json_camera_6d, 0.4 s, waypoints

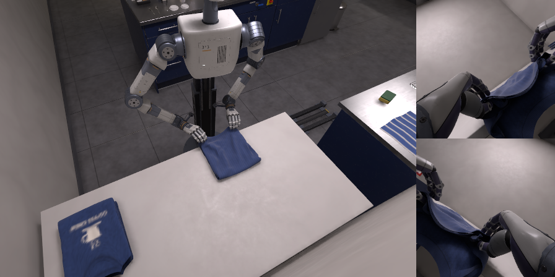R -27 6 1400, 63 77 13, 42 -19 -89, 18, tips 15 30 125, 21 63 126, 4 63 125, -12 63 122, -28 63 109. L 150 -69 1453, 8 100 -3, -5 3 100, 14, tips 15 -33 124, 21 -61 125, 4 -61 125, -13 -59 121, -28 -62 109. Base. Camera 1183, 0 -59 -81
{"right": {"position": [-0.027, 0.006, 1.400], "rotation": [0.654, -0.615, 0.441, 0.420, -0.190, -0.887], "gripper": 0.018, "thumb": [0.015, 0.030, 0.125], "index": [0.021, 0.063, 0.126], "middle": [0.004, 0.063, 0.125], "ring": [-0.012, 0.063, 0.122], "little": [-0.028, 0.063, 0.109]}, "left": {"position": [0.150, -0.069, 1.453], "rotation": [-0.995, 0.080, -0.053, -0.050, 0.031, 0.998], "gripper": 0.014, "thumb": [0.015, -0.033, 0.124], "index": [0.021, -0.061, 0.125], "middle": [0.004, -0.061, 0.125], "ring": [-0.013, -0.059, 0.121], "little": [-0.028, -0.062, 0.109]}, "base": [0.000, 0.000, 0.000]}

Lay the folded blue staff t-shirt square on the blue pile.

{"right": {"position": [-0.025, 0.004, 1.395], "rotation": [0.654, -0.615, 0.441, 0.420, -0.190, -0.888], "gripper": 0.029, "thumb": [0.015, 0.024, 0.125], "index": [0.021, 0.070, 0.126], "middle": [0.004, 0.070, 0.125], "ring": [-0.012, 0.070, 0.121], "little": [-0.028, 0.072, 0.109]}, "left": {"position": [0.150, -0.069, 1.448], "rotation": [-0.996, 0.073, -0.048, -0.046, 0.033, 0.998], "gripper": 0.029, "thumb": [0.015, -0.024, 0.124], "index": [0.021, -0.070, 0.125], "middle": [0.004, -0.069, 0.125], "ring": [-0.012, -0.070, 0.122], "little": [-0.028, -0.072, 0.109]}, "base": [0.000, 0.000, 0.000]}
